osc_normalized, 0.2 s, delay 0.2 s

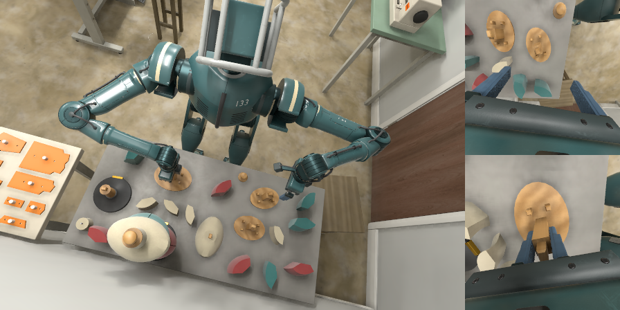R 316 -136 808, 0 0 -100, -100 1 0, 25. L 281 309 993, 0 0 -100, -98 19 0, 110. Base. Camera 567 34 1835, -37 5 -93, -23 96 15

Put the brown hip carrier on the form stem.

[0.003, 0.006, 0.043, 0.000, 0.000, 0.000, 0.75, 0.000, 0.000, 0.000, 0.000, 0.000, 0.000, -1.00, 0.000, 0.000, 0.000]
